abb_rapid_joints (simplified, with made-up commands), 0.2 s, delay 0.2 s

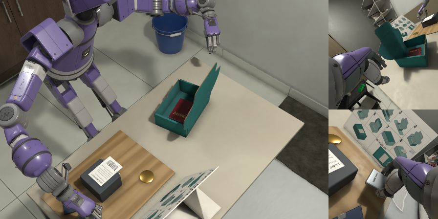R joints 69 71 -45 66 94 -50 -27, 540 -527 883, 0 0 -100, 98 18 0, 53, tips 15 13 125, 24 81 125, 7 81 125, -10 43 56. L joints 25 52 26 99 96 -75 -47, 466 384 969, 27 -26 -93, -69 62 -37, 31, tips 15 -24 125, 24 -70 125, 6 -70 125, -10 -40 66. Torso joints 425. Base. Camera 1157 -830 2246, -39 49 -78, 80 60 -3
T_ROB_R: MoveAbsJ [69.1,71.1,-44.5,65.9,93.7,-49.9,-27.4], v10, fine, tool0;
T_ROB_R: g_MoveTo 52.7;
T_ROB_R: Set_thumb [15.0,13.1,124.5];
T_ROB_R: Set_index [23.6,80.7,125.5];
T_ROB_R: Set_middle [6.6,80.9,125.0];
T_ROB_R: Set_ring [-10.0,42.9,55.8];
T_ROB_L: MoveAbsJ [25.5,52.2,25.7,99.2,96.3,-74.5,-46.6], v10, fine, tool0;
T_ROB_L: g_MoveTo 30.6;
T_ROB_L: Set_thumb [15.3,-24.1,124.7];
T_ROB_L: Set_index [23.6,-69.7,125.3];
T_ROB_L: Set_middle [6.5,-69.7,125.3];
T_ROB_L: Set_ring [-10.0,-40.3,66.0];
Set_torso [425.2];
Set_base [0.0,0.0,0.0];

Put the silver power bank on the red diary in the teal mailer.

T_ROB_R: MoveAbsJ [73.3,76.9,-49.4,86.8,84.0,-50.5,-4.7], v500, fine, tool0;
T_ROB_R: g_MoveTo 38.0;
T_ROB_R: Set_thumb [16.1,33.0,121.5];
T_ROB_R: Set_index [22.6,68.8,124.2];
T_ROB_R: Set_middle [6.3,71.1,122.9];
T_ROB_R: Set_ring [-9.9,42.0,56.3];
T_ROB_L: g_MoveTo 30.9;
T_ROB_L: Set_thumb [15.5,-23.9,124.7];
T_ROB_L: Set_index [23.7,-70.2,126.0];
T_ROB_L: Set_middle [6.4,-69.5,124.9];
T_ROB_L: Set_ring [-10.0,-40.3,66.9];
